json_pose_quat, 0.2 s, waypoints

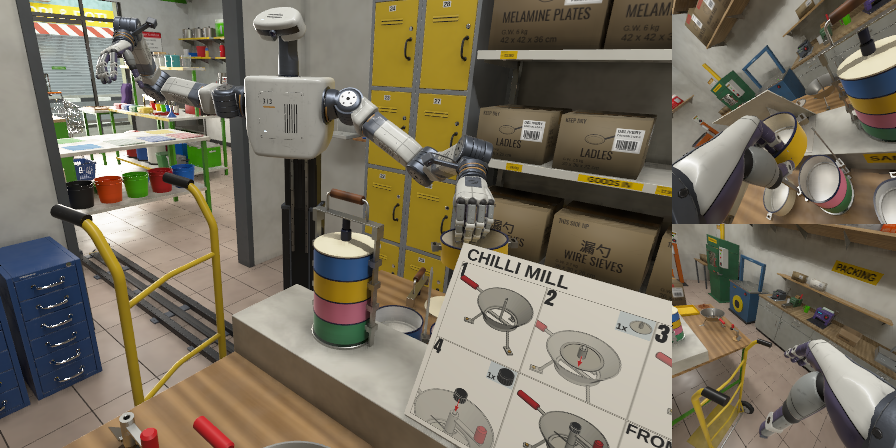R 384 -384 587, 20 36 -91, 98 -4 20, 96, tips 15 -12 123, 21 106 124, 4 106 125, -13 107 122, -28 104 102. L 642 590 303, 30 -2 -96, -95 -3 -30, 0, tips 16 -38 123, 20 -52 126, 4 -49 124, -12 -49 121, -26 -57 109. Base. Camera 1531 521 638, -92 -21 -34, -23 97 2
{"right": {"position": [0.384, -0.384, 0.587], "rotation": [0.060, -0.693, -0.689, -0.204], "gripper": 0.096, "thumb": [0.015, -0.012, 0.123], "index": [0.021, 0.106, 0.124], "middle": [0.004, 0.106, 0.125], "ring": [-0.013, 0.107, 0.122], "little": [-0.028, 0.104, 0.102]}, "left": {"position": [0.642, 0.590, 0.303], "rotation": [0.098, -0.710, 0.688, -0.113], "gripper": 0.000, "thumb": [0.016, -0.038, 0.123], "index": [0.020, -0.052, 0.126], "middle": [0.004, -0.049, 0.124], "ring": [-0.012, -0.049, 0.121], "little": [-0.026, -0.057, 0.109]}, "base": [0.000, 0.000, 0.000]}

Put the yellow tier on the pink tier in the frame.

{"right": {"position": [0.385, -0.384, 0.587]}, "left": {"position": [0.653, 0.589, 0.296], "rotation": [0.074, -0.716, 0.679, -0.143], "thumb": [0.012, -0.056, 0.115], "index": [0.020, -0.039, 0.120], "middle": [0.004, -0.047, 0.123], "ring": [-0.012, -0.047, 0.119], "little": [-0.027, -0.056, 0.109]}}
